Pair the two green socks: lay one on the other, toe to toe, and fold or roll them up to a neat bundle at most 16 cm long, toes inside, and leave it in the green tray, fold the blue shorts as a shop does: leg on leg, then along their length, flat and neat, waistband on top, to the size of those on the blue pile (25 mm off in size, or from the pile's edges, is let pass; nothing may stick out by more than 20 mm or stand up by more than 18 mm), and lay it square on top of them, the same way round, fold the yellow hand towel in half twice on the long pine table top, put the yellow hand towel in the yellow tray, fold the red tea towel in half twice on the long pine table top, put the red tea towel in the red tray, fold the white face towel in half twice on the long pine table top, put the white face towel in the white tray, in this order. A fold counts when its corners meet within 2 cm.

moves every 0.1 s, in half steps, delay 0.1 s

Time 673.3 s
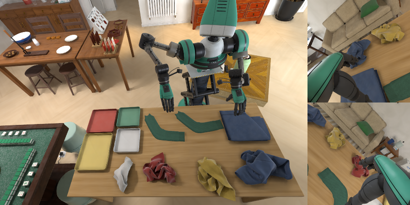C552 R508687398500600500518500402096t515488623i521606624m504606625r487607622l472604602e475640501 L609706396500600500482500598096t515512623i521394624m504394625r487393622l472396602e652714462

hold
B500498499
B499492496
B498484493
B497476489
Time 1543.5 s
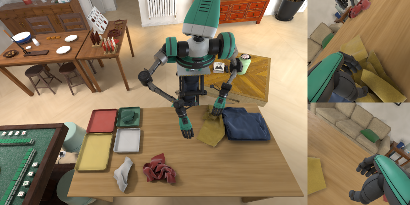C552 R541739371519598489516486402051t515514625i521579625m504580626r487580621l472582610e468690461 L602762426496600492551509586044t515483624i521423625m504424625r487423621l472422609e665730518

L496486495500494500500
L491476488500490500500
L487466483500488500500
L483454478500484500500
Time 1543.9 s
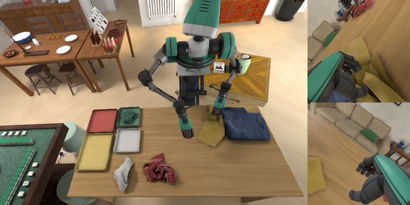C552 R541739371519598489516486402051t515514625i521579625m504580626r487580621l472582610e468690461 L601759425496600492546509588044t515483624i521423625m504424625r487423621l472422609e663731517

L482446475500480500500
L481442473500478500500e449524455
L482444475500478500500
L483452477499480498500
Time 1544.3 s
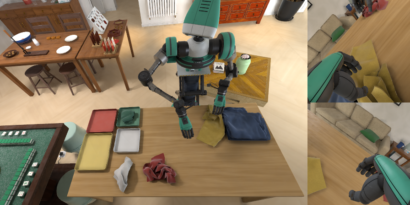C552 R541739371519598489516486402051t515514625i521579625m504580626r487580621l472582610e468690461 L597748419497600492533509594044t515483624i521423625m504424625r487423621l472422609e655736509

L486460480499484498500
L491472486500490500500
L495482491500494500500
L499492496500496500500
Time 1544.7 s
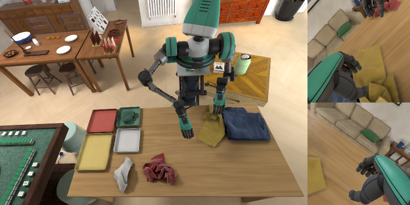C552 R541739371519598489516486402051t515514625i521579625m504580626r487580621l472582610e468690461 L594740416498600491523509597044t515483624i521423625m504424625r487423621l472422609e647738500

hold
hold
hold
R507506502501498502500t500503500m500499500r500497500l500497500 L508494499500502500500
R516514503501498504500t500508499i500497500m500498499 L520488497498504501500
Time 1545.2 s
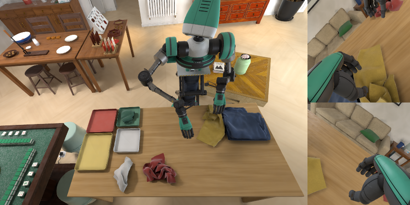C552 R541739371519598489516486402051t515514625i521579625m504580626r487580621l472582610e468690461 L594740415498600491522509597044t515483624i521423625m504424625r487423621l472422609e646738499

R530526506503498507500t500503500i500498500m500497500r500498500l500500499 L542480493498506501500
R542536510504498511500t500505500i500497500m500498500l500499500 L560474490496508501500
R555548511504496516500t501510499i500494500m500496500 L576466487496512501500
R560554512504494518500t500498500i500499500m500499500 L584462484496512501500
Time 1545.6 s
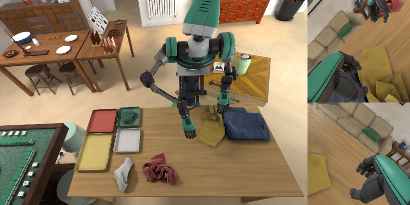C552 R547745372514599491518489402043t515519624i521577625m504577625r487577621l472581609e472692458 L602736414497599490526511596044t515483624i521423625m504424625r487423621l472422609e651736500

R555552511504496516500t500496500 L578464486496510501500
R548550510505496513500e549514477 L564470489496510501500
R537544508503498509500e541510483 L545480494
R527540505502500506500 L526488497497504499500
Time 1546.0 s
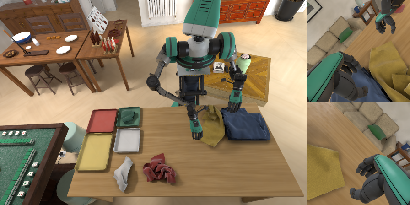C552 R558756375503600495522495403042t515519624i521576625m504576625r487577621l472579610e483697452 L618728411495599487534514593044t515483624i521423625m504424625r487423621l472422609e660732500

R518536504503500503500 L510494498
R514534503 L502498499500500500500
R511530502503500501500
R511528502503500501500
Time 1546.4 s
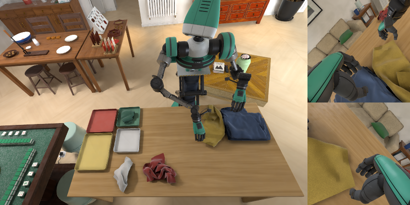C552 R563764375500600498523498403043t515518624i521576625m504576625r487577621l472579610e489699451 L622727410495599486535515592044t515483624i521423625m504424625r487423621l472422609e661732500

R510524503
R507522502502500499500
R504516500
R502510499
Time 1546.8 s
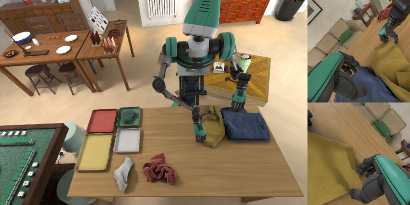C552 R565770376500600500523500403043t515518624i521576625m504576625r487577621l472579610e493702451 L622727410495599486535514593044t515483624i521423625m504424625r487423621l472422609e661732500

R500506500
R500504500
hold
hold
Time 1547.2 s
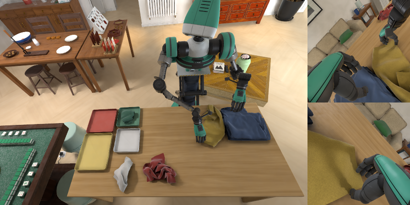C552 R565771376500600500523500403043t515518624i521576625m504576625r487577621l472579610e494702451 L622727410495599486535514593044t515483624i521423625m504424625r487423621l472422609e661732500

R500502500t500505500i500496500m500495500r500495500l500496500
hold
Ri500496500r500495500
Rt500504500i500496500m500495500r500495500l500496500 L500500500
Rt500504500i500496500m500495500r500495500l501496500
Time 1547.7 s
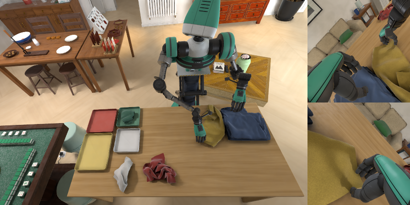C552 R565771376500600500523500403035t515522624i521572625m504571625r487572621l472575610e494702451 L622727410495599486535514593044t515483624i521423625m504424625r487423621l472422609e661732500

Rt500504500i500496500m500495500r500495500l501496500
Rt500504500i500496500m500495500r500495500l500496500
Rt500505500i500496500m500495500r500495500l500495500
Ri500496500m500495500r500495500
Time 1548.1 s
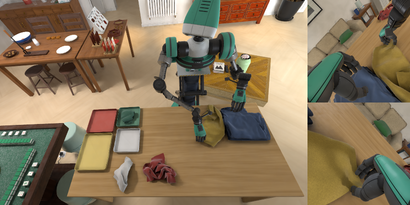C552 R565771376500600500523500403026t515525625i521567625m504565625r487566621l472570610e494702451 L622727410495599486535514593044t515483624i521423625m504424625r487423621l472422609e661732500

Rt500505500i500496500m500495500r500495500l500494500
Rt500505500i500496500m500495500r500495500l500494500
Rt500505500i500496500m500495500r500495500l500494500
Rt500505500i500495500m500495500r500495500l500494500
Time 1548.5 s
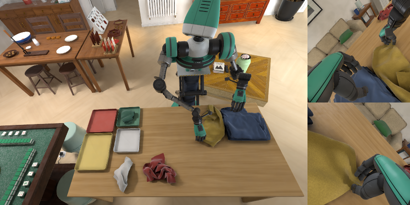C552 R565771376500600500523500403016t515530625i521563625m504560625r487560622l472563610e494702451 L622727410495599486535514593044t515483624i521423625m504424625r487423621l472422609e661732500

Rt500506500i500495500m500495500r500495500l500494500
Rt500506500i500495500m500495500r500495500l500494500
Rt500507500i500495500m500495500r500495500l500494499
Rt500507499i500495500m500494500r500495500l500494499
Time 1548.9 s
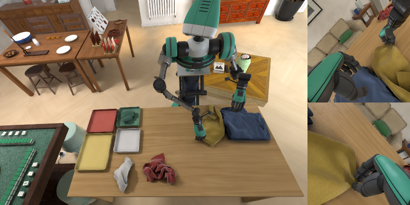C552 R565771376500600500523500403006t515535625i521558626m504554626r487554622l472556610e494702451 L622727410495599486535514593044t515483624i521423625m504424625r487423621l472422609e661732500

Rt500508499i500494500m500494500r500495500l500494500
Rt500506499i500493499m500493499r500496500
Rt500505499i500492499m501498499r500497500
Rt500509498i500495499m501496498
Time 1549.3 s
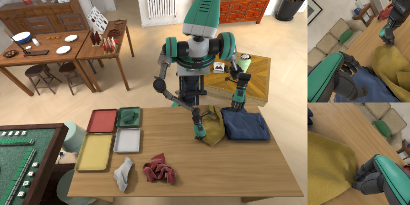C552 R565771376500600500523500403002t515535626i521553626m503551627r487548622l472550610e494702451 L622727410495599486535514593044t515483624i521423625m504424625r487423621l472422609e661732500

R496502500t501518494i499492497m501494497
R493496498t502526490i499489495m501491496
R488490496498502501500t503530488i499487494m501490495
R485482493496504500500
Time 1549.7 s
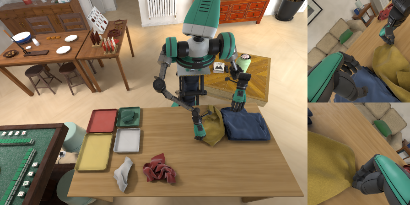C552 R564770375500600500523500403000t515538625i521550625m504551627r487547622l472549610e493702451 L622727410495599486535514593044t515483624i521423625m504424625r487423621l472422609e661732500

R480474492496504500500t502524490i499491496
R478470491496504500500t502523490
R477468489496504500500
R478470491495504498500e479482501
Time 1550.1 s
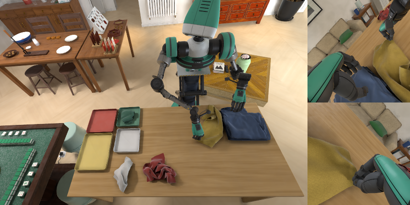C552 R560765374500600496520496402000t516543624i522547624m504552627r487547622l472549610e489701452 L622727410495599486535514593044t515483624i521423625m504424625r487423621l472422609e661732500

R478470491495504498500e477482502
R480472492496504500500
R483476494
R487480494497502499500
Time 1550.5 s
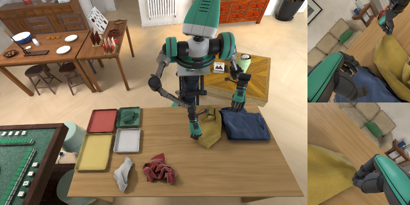C552 R556759372501600493517493402000t516543624i522547624m504552627r487547622l472549610e485698452 L622727410495599487535514593044t515483624i521423625m504424625r487423621l472422609e661732501

R490488495
R495494498
hold
hold
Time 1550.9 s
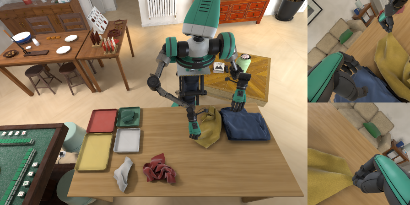C552 R554757371502600492516492402000t516543624i522547624m504552627r487547622l472549610e483697453 L622727410495599486535514593044t515483624i521423625m504424625r487423621l472422609e661732500

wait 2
R496496501498500501500
R492490501
R485482499
R480476497497500499500
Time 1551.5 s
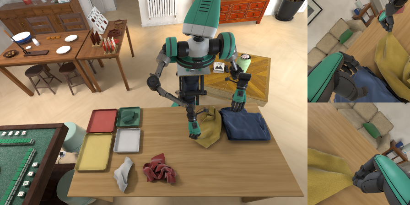C552 R553756371501600491516491402000t516543624i522547624m504552627r487547622l472549610e482696453 L622727410495599486535514593044t515483624i521423625m504424625r487423621l472422609e661732500

R473470497
R468466495497500499500
R464466496
R462472495498500501500
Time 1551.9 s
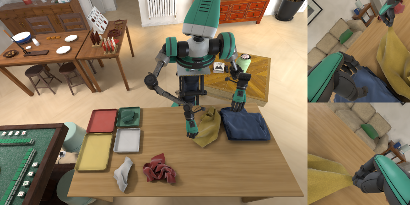C552 R548750370502599489516489402000t516543624i522547624m504552627r487547622l472549610e478694455 L622727410495599486535514593044t515483624i521423625m504424625r487423621l472422609e661732501

R460476496498500501500
R458480496
R459484498497500499500
R459486498e473484514
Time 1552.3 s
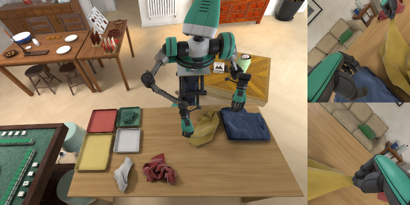C552 R539745369502599488516488402000t516543624i522547624m504552627r487547622l472549610e472691457 L622727410495599486535514593044t515483624i521423625m504424625r487423621l472422609e661732501

R454486498
R452486499
R453488500
R453492500498500501500
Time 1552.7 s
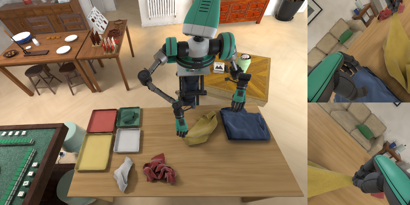C552 R530742369502599487516487402000t516543624i522547624m504552627r487547622l472549610e466688461 L622727410495599486535514593044t515483624i521423625m504424625r487423621l472422609e661732500

R455494500
R464496501
R477498500
R485498499
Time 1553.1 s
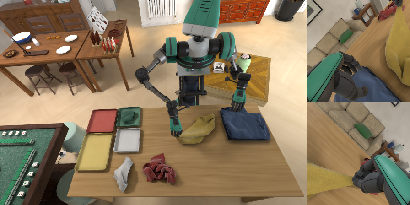C552 R521741369502599486516486402000t516543624i522547624m504552627r487547622l472549610e462687465 L622727410495599486535514593044t515483624i521423625m504424625r487423621l472422609e661732500

hold
hold
R500500500
hold
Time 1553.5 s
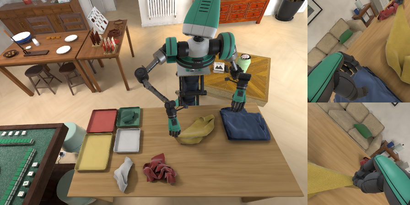C552 R519740369502599486516486402000t516543624i522547624m504552627r487547622l472549610e461687466 L622727410495599486535514593044t515483624i521423625m504424625r487423621l472422609e661732500

hold
R501500497 L496500501
R504498494497500499500 L488500502500498500500
R508498488493500498500 L477500502500496500500
R513500482491500499500 L467498504500494500500
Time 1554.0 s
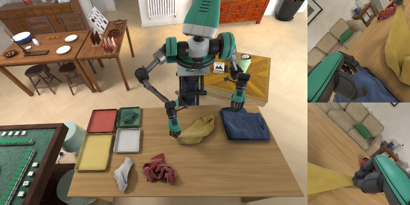C552 R519740368502599485516485403000t516543624i522547624m504552627r487547622l472549610e461687466 L620727410495599486534514593044t515483624i521423625m504424625r487423621l472422609e661732500

R516500475489500498500 L457500505500494500500
R519500471489500498500 L451500506500492500500
R520500473487498499500 L449502506500492500500
R521500475486498497500 L447502507500492500500
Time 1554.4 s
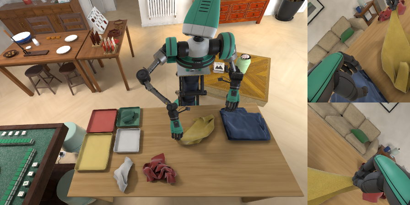C552 R523741362504597477516477404000t516543624i522547624m504552627r487547622l472549610e464689464 L611727411496599486529514595044t515483624i521423625m504424625r487423621l472422609e657733498

R521502477486500497500 L447502507500492500500
R520500480489500498500 L446502505500492500500
R521500482489498498500e515506490 L446504505500492500500
R519500482489500498500 L446504505500492500500
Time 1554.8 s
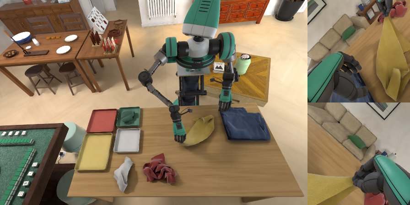C552 R527741357506595469517468407000t516543624i522547624m504552627r487547622l472549610e467692462 L599728412497599486523514596044t515483624i521423625m504424625r487423621l472422609e651735494

R520500484489500498500 L447504507500492500500
R518502485489500498500 L449506506500492500500
R520500486489498498500 L448508504500492500500
R520502486491498499500 L448510504500490500500
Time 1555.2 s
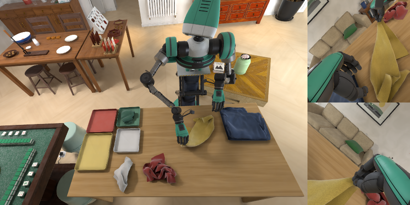C552 R532741353507592461517460410000t516543624i522547624m504552627r487547622l472549610e471694460 L588729414498599486517514597044t515483624i521423625m504424625r487423621l472422609e644736491

R520502486491500499500 L448512504500490500500
R521500488490500497500 L446512505500492500500e474500482
R520502490490500497500 L448514504500492500500e486494473
R518502491491500499500 L450514504500492500500e491492469
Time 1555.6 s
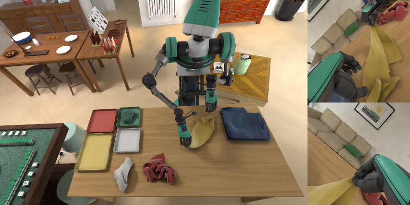C552 R536741350509589455517454413000t516543624i522547624m504552627r487547622l472549610e474697459 L577732415499599486511514598044t515483624i521423625m504424625r487423621l472422609e636737488

R520502490491500499500 L450514504500492500500e486490469
R519502493493498498500 L450514504500492500500e477494479
R518502496493498498500 L456514503499492503500e471498490
R514500497493500498500 L463512503501494502500
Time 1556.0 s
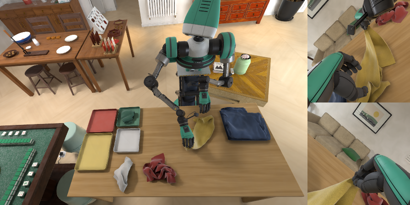C552 R540742348510586450517449415000t516543624i522547624m504552627r487547622l472549610e477700458 L566735415500599486504514599044t515483624i521423625m504424625r487423621l472422609e633735481

R510502498 L475508503500496500500
L485504501
hold
L498500501
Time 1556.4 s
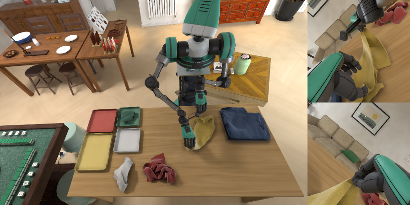C552 R542742347510585448516447417000t516543624i522547624m504552627r487547622l472549610e479702458 L562737416500599486502514599044t515483624i521423625m504424625r487423621l472422609e628735481

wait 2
R500500500503498501500 L497502499500498500500
R502498499505494502500 L493504498500494500500
R501498497512490504500 L488510496502492499500
R502500499517486504500 L480516492503488501500
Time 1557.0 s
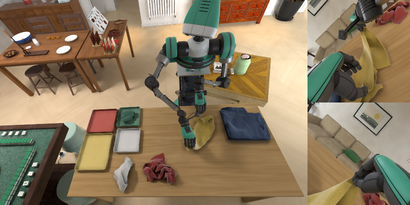C552 R542742347511587451519450416000t516543624i522547624m504552627r487547622l472549610e479701458 L561738415501599486499514599044t515483624i521423625m504424625r487423621l472422609e627735481

R502498499521484505500 L474520488503486501500
R499500498524482508500 L469524486503482501500
R501498497524482508500 L468526484502482499500
R502498499522484507500 L467528480502482499500e469486480
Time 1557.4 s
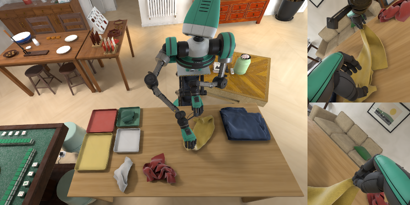C552 R542743348511594466532465412000t516543624i522547624m504552627r487547622l472549610e479691453 L555742413502599488488512599044t515483624i521423625m504424625r487423621l472422609e620735480

R502498499517486506500 L468530478503482501500e475480469
R502500499515488507500e517470483 L467532474503482503500e474476465
R502502499515488507500 L465536468505482502500e472472459
R502500499515490505500 L463538465504482500500e471464455
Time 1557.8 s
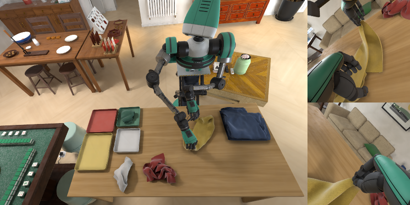C552 R543743348509598480542478412000t516543624i522548624m504552627r487547622l472549610e482683448 L548749408503600491474509596044t515483624i521423625m504424625r487423621l472422609e614731475

R502500499512492504500 L471538462503482501500e473462457
R502498499508492504500 L479538461503482503500e479462461
R503500501 L490540463503484503500e484468468
L499540464503488503500e488472474
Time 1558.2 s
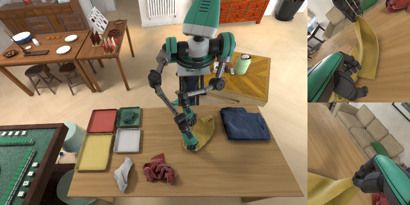C552 R543743348507599488548486414000t516544624i522548624m504552627r487547622l472549610e486682446 L542758400503600495462506592044t515483624i521423625m504424625r487423621l472422609e607723465

L503534469505490502500e492476478
L505528473503492503500e494478479
L503520480503494503500e498484484
L501512487e498488490
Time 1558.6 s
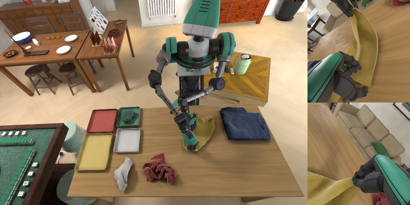C552 R543743348507599488548486414000t516544624i522548624m504552627r487547622l472549610e486682446 L543766393502600498455503589044t515483624i521423625m504424625r487423621l472422609e605717460

Le500494496
hold
L502498499
hold
hold
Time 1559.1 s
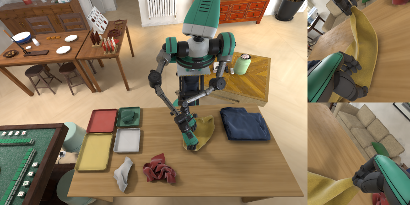C552 R543743348507599488548486414000t516544624i522548624m504552627r487547622l472549610e486682446 L543766392501600499454502589044t515483624i521423625m504424625r487423621l472422609e605716459

L500502500
L500504500e504494494
L502506499e505492492
L505510496e505492492
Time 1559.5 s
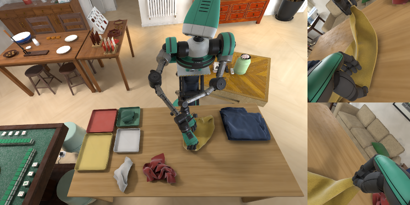C552 R543743348507599488548486414000t516544624i522548624m504552627r487547622l472549610e486682446 L543767392501600498454502589044t515483624i521423625m504424625r487423621l472422609e605715458

L504514494501500502500e504494494
L506516493503500501500e502494495
L505516496e502494495
L505514496e502494493
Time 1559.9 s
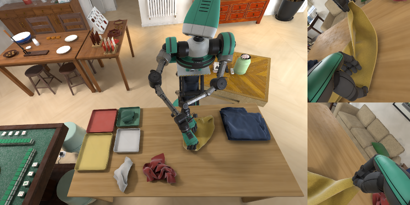C552 R543743348507599488548486414000t516544624i522548624m504552627r487547622l472549610e486682446 L544770391501600500454501589044t515483624i521423625m504424625r487423621l472422609e606714457

L503508497e504494492
L503506497e504494494
Le503496497
hold
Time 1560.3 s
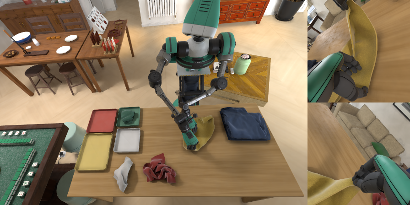C552 R543743348507599488548486414000t516544624i522548624m504552627r487547622l472549610e486682446 L544771390501600499455501589044t515483624i521424625m504424625r487424621l472422609e606712455

Lm500499501r500499501
Lr500498501
Lt500497500i500502500m500502501r500502500l500503500
Lt500495500i500505500m500505500r500505500l500505500
Ll500505500e502494495
L502506499t500495500i500505500m500505500r500505500l500505500
